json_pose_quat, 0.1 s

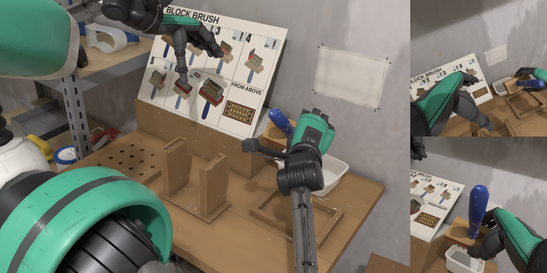R 613 -165 216, 63 46 -63, 71 0 71, 54, tips 16 9 125, 21 78 125, 4 78 124, -12 78 120, -28 79 110. L 527 35 358, 18 -35 -92, -98 2 -20, 96, tips 15 12 123, 21 -104 125, 4 -106 126, -12 -107 122, -28 -105 102. Base. Camera -109 -494 692, 66 54 -53, 63 -78 -1
{"right": {"position": [0.613, -0.165, 0.216], "rotation": [0.111, 0.572, 0.697, 0.418], "gripper": 0.054, "thumb": [0.016, 0.009, 0.125], "index": [0.021, 0.078, 0.125], "middle": [0.004, 0.078, 0.124], "ring": [-0.012, 0.078, 0.120], "little": [-0.028, 0.079, 0.110]}, "left": {"position": [0.527, 0.035, 0.358], "rotation": [0.057, 0.674, -0.710, 0.195], "gripper": 0.096, "thumb": [0.015, 0.012, 0.123], "index": [0.021, -0.104, 0.125], "middle": [0.004, -0.106, 0.126], "ring": [-0.012, -0.107, 0.122], "little": [-0.028, -0.105, 0.102]}, "base": [0.000, 0.000, 0.000]}

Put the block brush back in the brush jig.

{"right": {"position": [0.614, -0.165, 0.216], "gripper": 0.039, "thumb": [0.017, 0.039, 0.120], "index": [0.021, 0.063, 0.123], "middle": [0.004, 0.072, 0.124], "ring": [-0.013, 0.074, 0.120]}, "left": {"position": [0.529, 0.035, 0.357], "rotation": [0.058, 0.674, -0.710, 0.194], "thumb": [0.015, 0.012, 0.122], "index": [0.022, -0.106, 0.124], "ring": [-0.013, -0.106, 0.122], "little": [-0.028, -0.104, 0.102]}, "base": [-0.046, 0.000, 0.000]}
